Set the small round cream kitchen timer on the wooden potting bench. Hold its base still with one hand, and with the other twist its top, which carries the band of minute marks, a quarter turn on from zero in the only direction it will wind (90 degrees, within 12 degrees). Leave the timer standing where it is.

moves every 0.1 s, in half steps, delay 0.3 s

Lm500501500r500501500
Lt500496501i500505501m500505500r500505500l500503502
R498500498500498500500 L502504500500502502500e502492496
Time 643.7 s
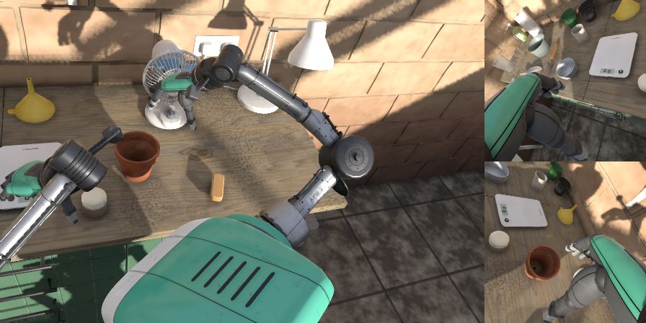C547 R493668434500600500411500545096t515488623i521606624m504606625r487607622l472604602e590650402 L443671363500600500589500455096t515512623i521394624m504394625r487393622l472396602e429661284

R494502496 L504508502500504504500t500496501i500504501m500505500r500505500l500503502e500488490
R490502496500496500500 L506512504500508508500t500494501i500502500m500501500r500502500l500502501e500488490
R488504494500494500500 L506516506500510510500t500498500i500501500m500501500e498488484
R484506492500492500500 L506522508500514512500e500484484
R482508490500490500500 L508526510502516514500e500482480
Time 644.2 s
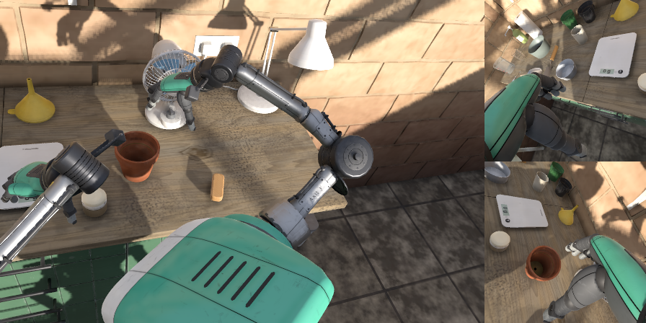C547 R492668434500600500410500544096t515488623i521606624m504606625r487607622l472604602e590650402 L443672363498600500588502453094t515508624i521399625m504399625r488399622l472399604e429659283

R478508490500488500500 L510528512502518516500e502480482
R476510488500488500500 L512530512502520518500e502484486
R476512488500488500500 L514534514500522520500
R474514488500486500500 L512536514500522522500
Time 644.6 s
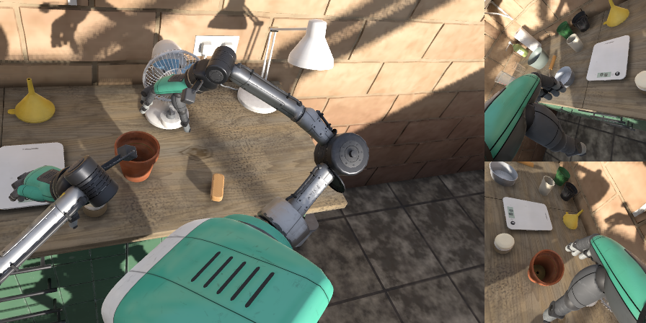C547 R488670432500600500407500538096t515488623i521606624m504606625r487607622l472604602e588650404 L444677365489599501583510444091t515506624i521400625m504400625r488399622l472400605e429656280

R472514488500486502500 L512536514500522522500
R472514486500486502500 L512536514502524522500
R472514486500486500500 L514536514502526522500
R474516486500486500500 L514536512502524522500
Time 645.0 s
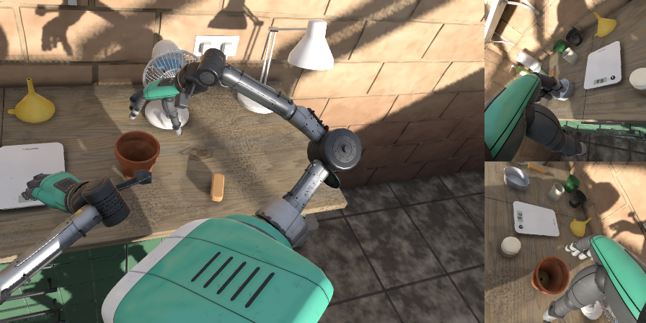C547 R483673430501600500404501529096t515488623i521606624m504606625r487607622l472604602e585651408 L446684368474597504571522433091t515506624i521400625m504400625r488399622l472400605e429655279

R474514488500486500500 L510536512500524522500
R474516488500484502500 L510536512500524522500e492522502
R474518488500484500500 L508538512502524522500e490520496
R476518488498486500500 L510538514502524522500
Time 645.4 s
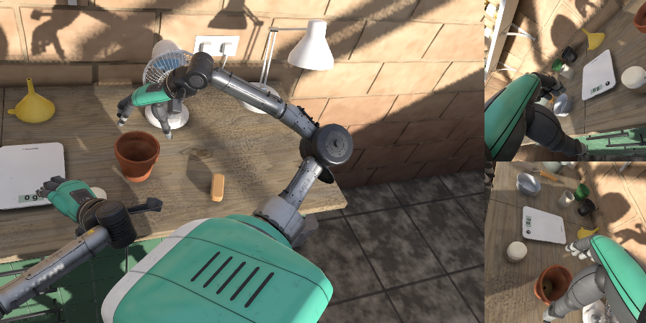C547 R477676427501600500402500519096t515488623i521606624m504606625r487607622l472604602e581653411 L448691372460591510554532422091t515506624i521400625m504400625r488399622l472400605e428657279

R478516488498486500500 L510534514502524522500
R480516488500486502500 L512532514500526522500
R478518488500486502500 L508532512500526522500
R478520486500486500500 L508532512502524522500
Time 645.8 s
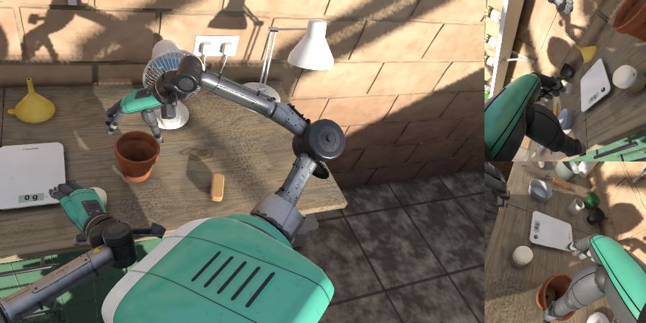C547 R472679424501600500400501508096t515488623i521606624m504606625r487607622l472604602e577653414 L450699375448584518533540414091t515506624i521400625m504400625r488399622l472400605e427660279

R478520486500484500500 L506534514502524522500
R478522486500484500500 L508536514502524524500
R478524488500486502500 L508534514500524524500e500506504
R480522490500486502500 L508532514500524522500e500502502
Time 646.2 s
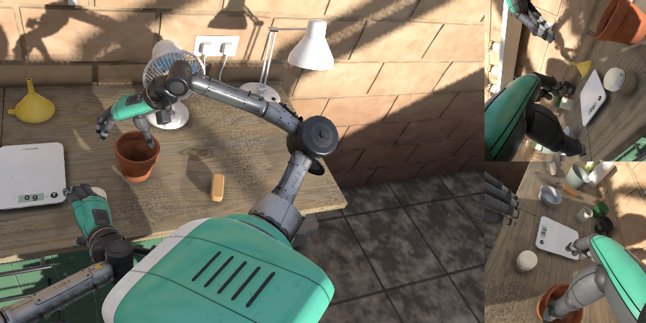C547 R468683422501600500400501498096t515488623i521606624m504606625r487607622l472604602e574653416 L451705378439574529511544411091t515506624i521400625m504400625r488399622l472400605e427663278

R480520490500486500500 L506528514502524522500
R480520490500486500500 L506528514502526522500
R482520488500486500500 L504530514500526522500
R482520490500484502500 L504530516500524522500
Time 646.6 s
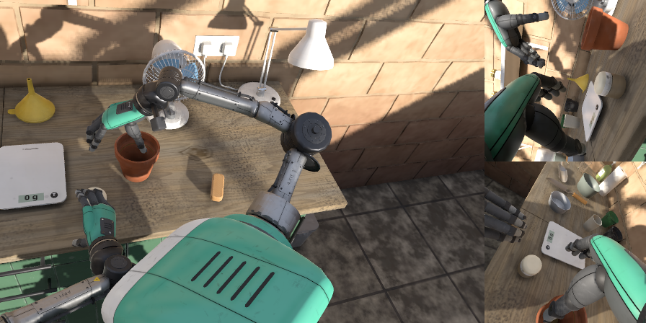C547 R463688420500600500401500487096t515488623i521606624m504606625r487607622l472604602e570653417 L453712381434563540488544411091t515506624i521400625m504400625r488399622l472400605e426664279

R482524492500484502500 L508530516502524522500
R482526492498486500500 L508528516502524522500e498508502
R484526492500486500500 L506526514500524522500e502504506
R484526490500486500500 L506526512500526522500e500506502
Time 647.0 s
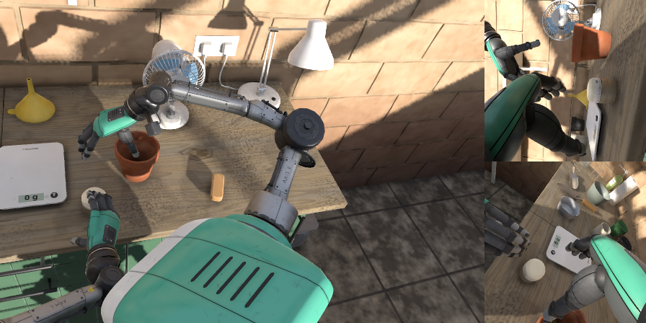C547 R459693417500600500403500476096t515488623i521606624m504606625r487607622l472604602e566652419 L454717385433552552465540415091t515506624i521400625m504400625r488399622l472400605e426666279

R482528490500486500500 L508528512500526522500e500512504
R482526490500486502500 L506524514502524524500e498512502
R486528490500486502500 L506526514502524522500e496522500
R488530492500486500500 L506526514500524522500e490534490
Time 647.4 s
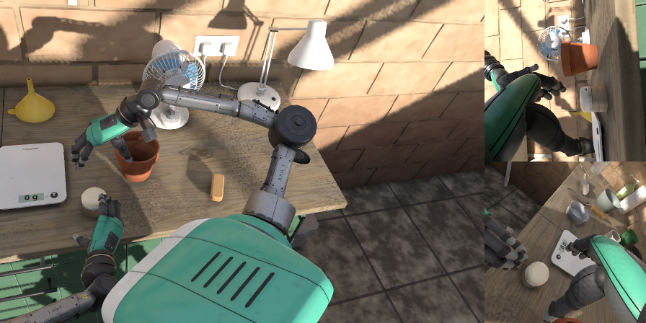C547 R456698416501600500406501466096t515488623i521606624m504606625r487607622l472604602e561652420 L455723388435541564445533424091t515506624i521400625m504400625r488399622l472400605e426668280

R486526492500486500500 L502522514500524522500
R486524492500486500500 L502520512502522520500
R488524492498488500500 L502520512500520518500
R492522494500490500500 L502516510500518516500
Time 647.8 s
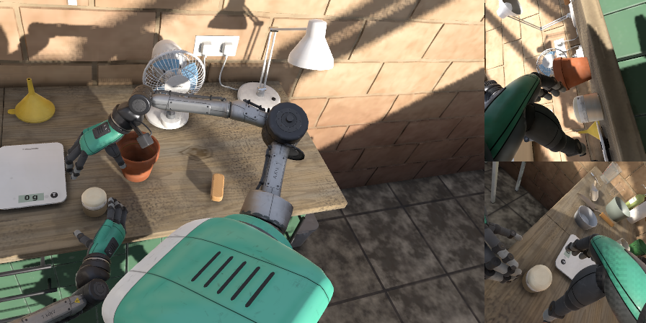C547 R453704414501600500410501457096t515488623i521606624m504606625r487607622l472604602e557652421 L457728392442531575428523435091t515506624i521400625m504400625r488399622l472400605e425673280

R492520494500490502500 L504514508500518516500
R494514496500492502500 L502512506500514512500
R496512496500494500500 L500510506500512510500
R496508498500496500500 L502506504502508508500
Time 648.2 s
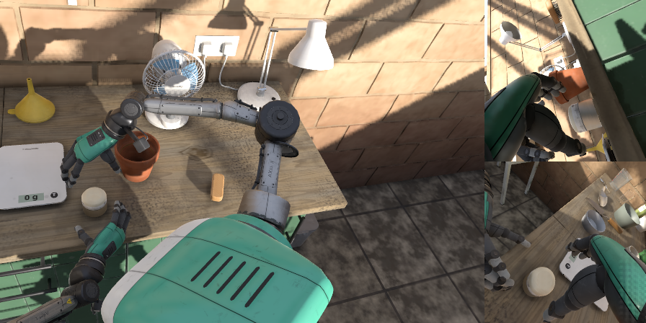C547 R450709412501600500414501449096t515488623i521606624m504606625r487607622l472604602e553653422 L457731395449523583417513446091t515506624i521400625m504400625r488399622l472400605e424676280

R498506498500496500500 L502504502
L502502502500502502500
hold
hold
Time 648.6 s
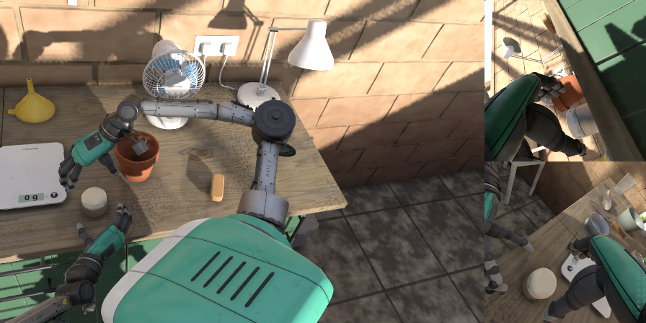C547 R449712412500600500416500446096t515488623i521606624m504606625r487607622l472604602e551653422 L458733396454519587412507452091t515506624i521400625m504400625r488399622l472400605e424679279

R500500500 Lm500498500r500498500l500499500
Lm500486497r499487497l498491495
Lm500486497r498486496l497495497
Lm500486496r498486495l497496498
Lm500486495r498487494l497496497
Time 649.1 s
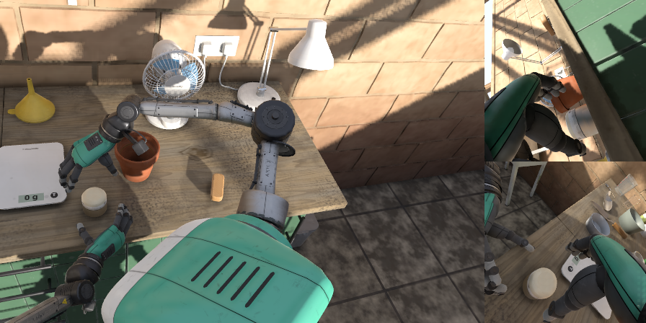C547 R449712412500600500417500445096t515488623i521606624m504606625r487607622l472604602e550653423 L458734396455519587412506453091t515506624i521400625m504398625r488398622l472399604e424679280

Lm500486495r499487493l498496497
Lr499488493l499496497
Lm500493497r499491494l499496497
Lm500494498r499494496
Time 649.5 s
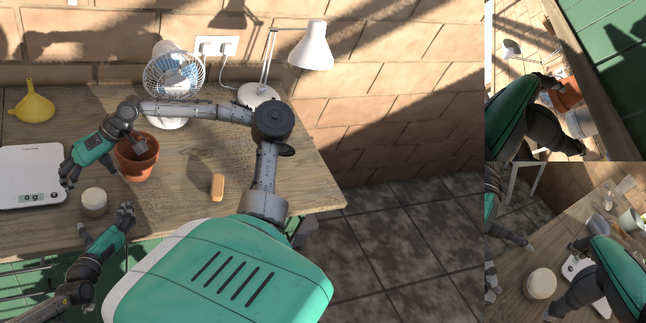C547 R449712412500600500417500445096t515488623i521606624m504606625r487607622l472604602e550653423 L458733396455519587412506453096t515506624i521400625m504379620r485379615l469394601e424679280

Lr500496498
Lm500496499r500497499l499496497
Lm500496499r500497499l499496497
Lm500496498r500498499l499496497
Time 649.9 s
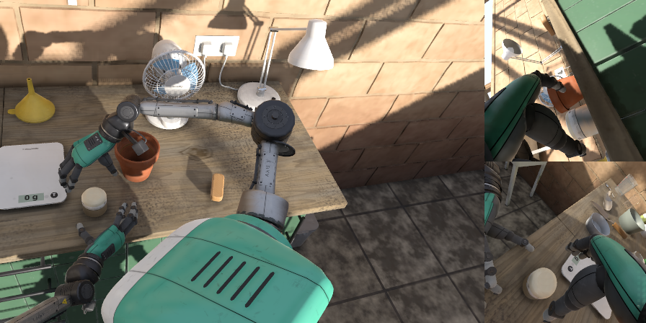C547 R449712412500600500417500445096t515488623i521606624m504606625r487607622l472604602e550653423 L458733396455519587412506453096t515506624i521400625m504368616r484368608l468393601e424679280

Lm500496498r500499499l499496497
L498502504m500496498l499496497
L494504508l499496497
L492506514m500497498l499496497
L488506520m500498499l499496497
L490508522l499496497e502528504
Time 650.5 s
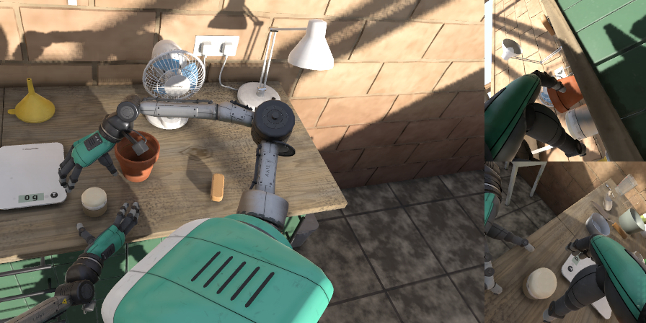C547 R449712412500600500417500445096t515488623i521606624m504606625r487607622l472604602e550653423 L458734396455519587412506453096t515506624i521400625m504361613r484364606l468390599e424679280

L490508524l499496497e502532502
L490508522l499497496e502532502
L490506522l499497496e502530504
L490506522e504528506
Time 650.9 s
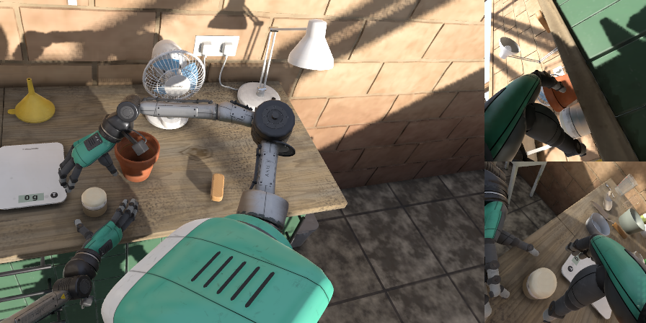C547 R449712412500600500417500445096t515488623i521606624m504606625r487607622l472604602e550653423 L456735400455519587412506453096t515506624i521400625m504358612r484364606l466385595e424683281

L490506522e504526506
L488504522
L488506520l498497496
L492502516
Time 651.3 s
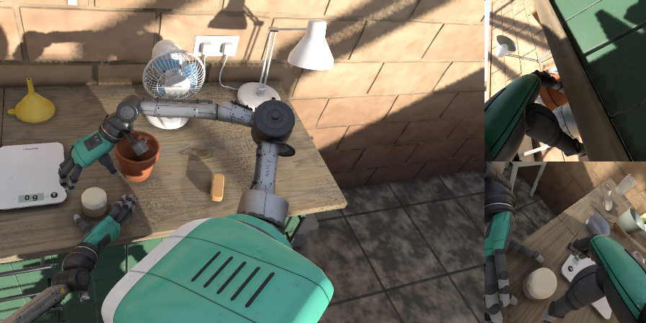C547 R449712412500600500417500445096t515488623i521606624m504606625r487607622l472604602e550653423 L453737405455519587412506453096t515506624i521400625m504358612r484364606l466384593e425689282

L494502510
L496500506l499496496
hold
hold
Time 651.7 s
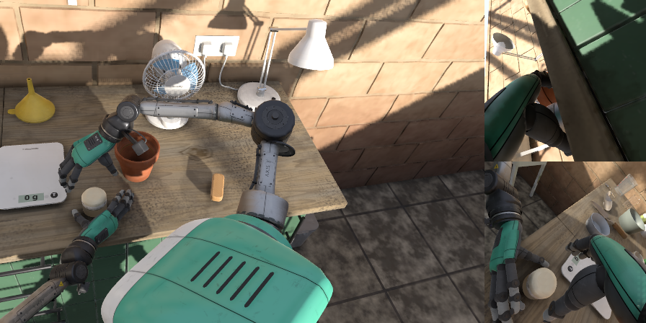C547 R449712412500600500417500445096t515488623i521606624m504606625r487607622l472604602e550654423 L451738409455519587412506453096t515506624i521400625m504358612r484364606l465383593e426693284

Ll500500499
Lt500501499i500503500
Lt501496501i500514502l500501501
Lt502484503i501515502
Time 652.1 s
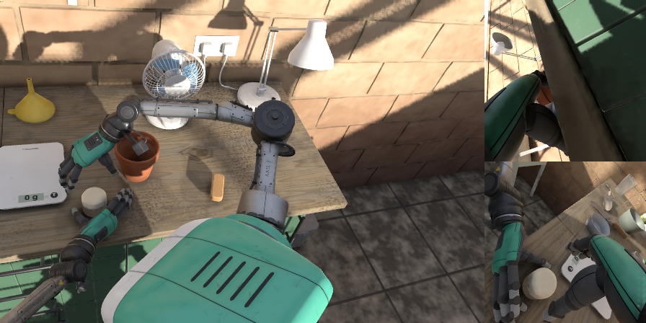C547 R449712412500600500417500445096t515488623i521606624m504606625r487607622l472604602e550654423 L451738410455519587412506453096t515506624i521400625m504358612r484364606l464379589e426693284

Li501514501
Lt501488502i500514500
Lt500494501i500514499
Lt497501500i500514499
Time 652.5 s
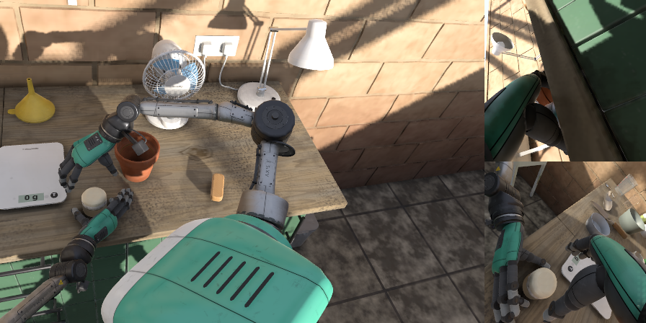C547 R449712412500600500417500445096t515488623i521606624m504606625r487607622l472604602e550654423 L451738410455519587412506453096t516502625i521412627m504358612r484364606l464380590e426693284

Lt496504499i500514498
Li499514498
Lt498500500i499514497
Li499514497
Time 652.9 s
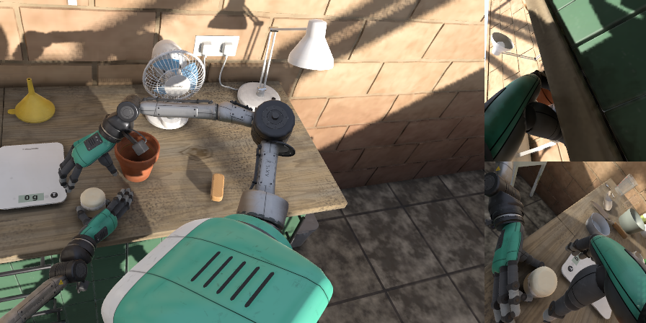C547 R449712412500600500417500445096t515488623i521606624m504606625r487607622l472604602e550654423 L451738410455519587412506453090t517495627i522422627m504358612r484364606l464381590e426693284

Li499514497
hold
hold
hold
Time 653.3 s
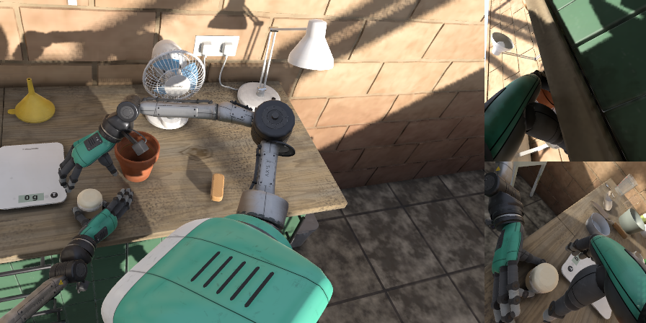C547 R449712412500600500417500445096t515488623i521606624m504606625r487607622l472604602e550654423 L451738410455519587412506453094t514503625i521431626m504358612r484364606l464381590e426694284

hold
L500498498
hold
hold
L502498500
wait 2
L502498500
L506498502
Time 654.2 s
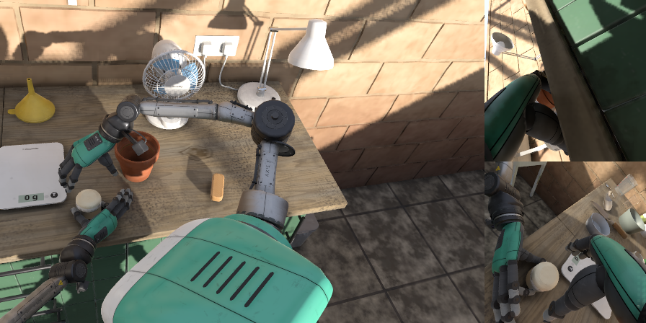C547 R449712412500600500417500445096t515488623i521606624m504606625r487607622l472604602e550654423 L451738410455519587412506453095t513506624i521434626m504358612r484364606l464381590e426693284

L506496504500500498500
L506496506
L506498506500500498500
L508500506502500498500
L508500506
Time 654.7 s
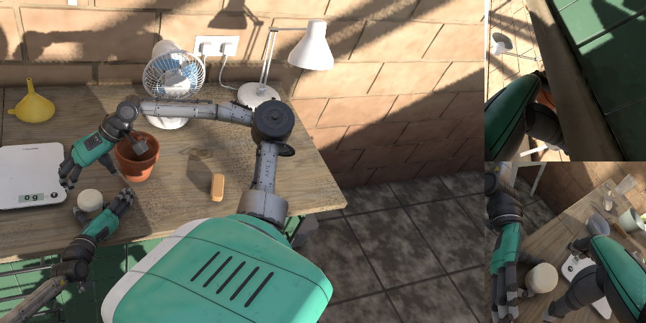C547 R449712412500600500417500445096t515488623i521606624m504606625r487607622l472604602e550654423 L451738410455519587412507453095t513506624i521434626m504358612r484364606l464381590e427693284

L506500506500500498500
L506498504
L506498502500502498500
hold
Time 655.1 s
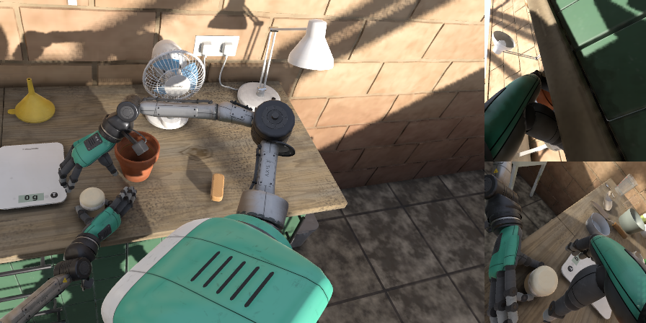C547 R449712412500600500417500445096t515488623i521606624m504606625r487607622l472604602e550654423 L453738412455519587412509453095t513506624i521434626m504358612r484364606l464381590e427694286

L502500500
hold
hold
hold
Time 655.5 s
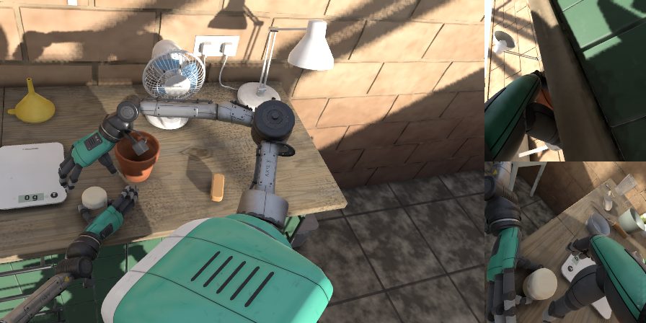C547 R449712412500600500417500445096t515488623i521606624m504606625r487607622l472604602e550654423 L454738412456520588412510454095t513506624i521434626m504358612r484364606l464381590e428695286

hold
Ri501500500r500492501l500499501
Ri502500500m501500500r500462496l502480507
Rm502500500r502437471l505448498
Ri502500500m502500500r502446450l507437471
Rr502473451l505458452
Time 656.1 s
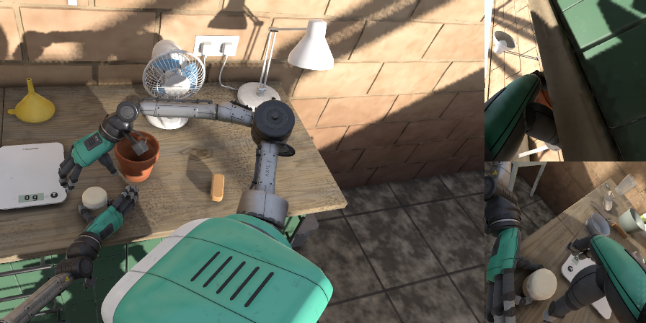C547 R449712412500600500417500445096t515488623i522605624m504606625r487602622l472603603e550654423 L454738413456520588412510454095t513506624i521434626m504358612r484364606l464381590e428695286

Rr501495472
Rl501500484
Rl501500498
R502502498t500505501i500492501m500494500r500500498l500500497
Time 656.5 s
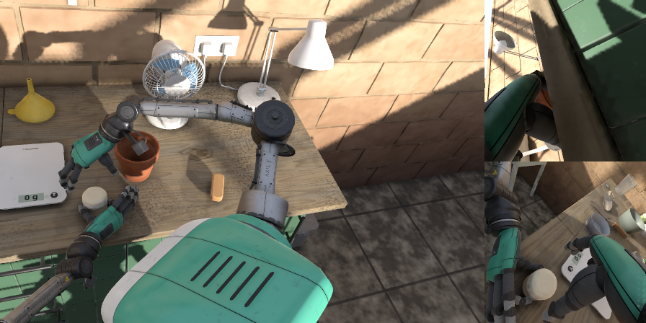C547 R449712412500600500417500445096t515488623i524605624m506606625r489540572l479538570e550654423 L454738413456520588412510454095t513506624i521434626m504358612r484364606l464381590e428695286

R502506498t500511501m500489500
R502512498t500508501i500493501m500489500r500500499
R502518500t500506500i500495500m500495500
R502522500t500503500i500498500
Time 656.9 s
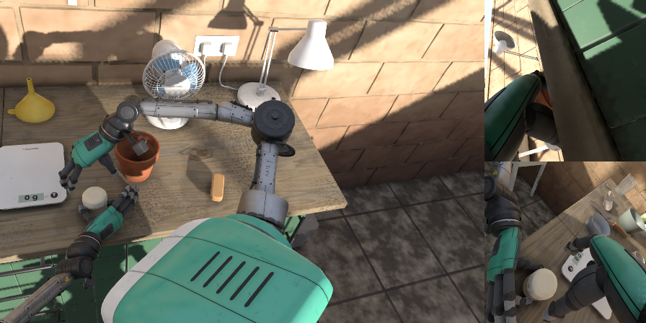C547 R449712412500600500417500445096t515490624i524601625m506603625r490540567l479539561e550654423 L454738413456520588412510454095t513506624i521434626m504358612r484364606l464381590e428695286

R502524500t500510501i500495500m500496500r500500498l501500499
R504524500t500502500i500501500m500499500r500501500l501500500
R502526500t500499500i500499500m500499500r500500501
R500526500i500501500r500500501
